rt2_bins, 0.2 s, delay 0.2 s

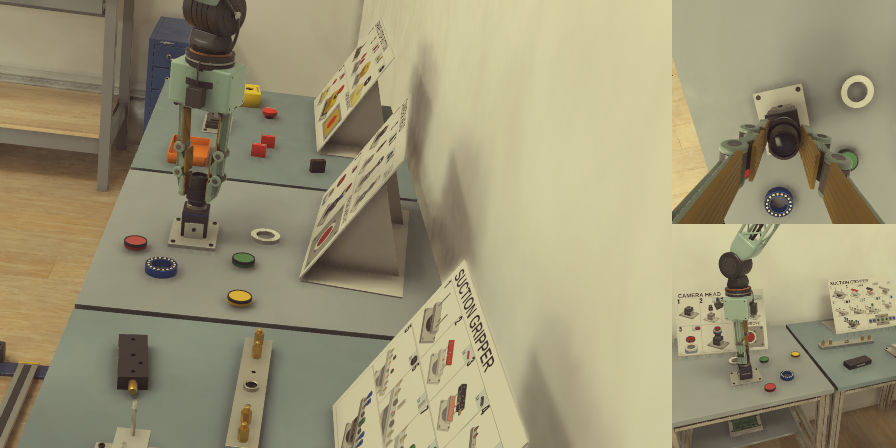R 680 -476 110, 0 0 -100, -34 -94 0, 42. Camera -1136 -577 856, 91 -9 -40, -3 -99 14

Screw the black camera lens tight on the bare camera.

0 128 128 128 128 128 128 178
